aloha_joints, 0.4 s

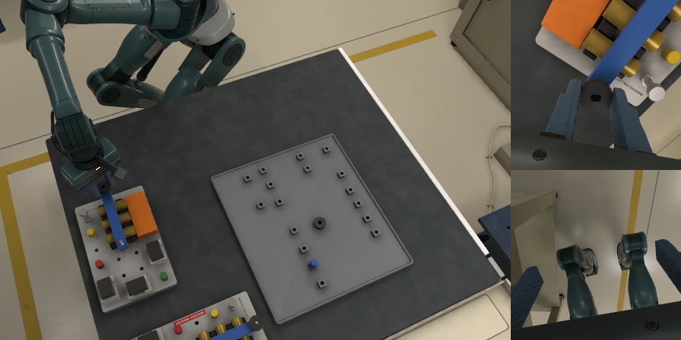R joints 104 15 -70 89 -76 114 -101, 416 -29 228, 0 0 -100, 0 -100 0, 110. L joints 113 -13 106 93 68 79 22, 430 459 89, -1 1 -100, 99 11 0, 29. Torso joints 166. Base. Camera 516 1039 1034, -35 -37 -86, -77 63 4
[1.969, -0.232, 1.844, 1.623, 1.178, 1.380, 0.379, 0.26, 1.817, 0.267, -1.218, 1.545, -1.323, 1.984, -1.768, 1.00, 0.166, 0.000, 0.000, 0.000]

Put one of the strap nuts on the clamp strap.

[1.964, -0.230, 1.847, 1.620, 1.183, 1.376, 0.380, 0.00, 1.817, 0.266, -1.218, 1.544, -1.323, 1.984, -1.768, 1.00, 0.166, 0.000, 0.000, 0.000]
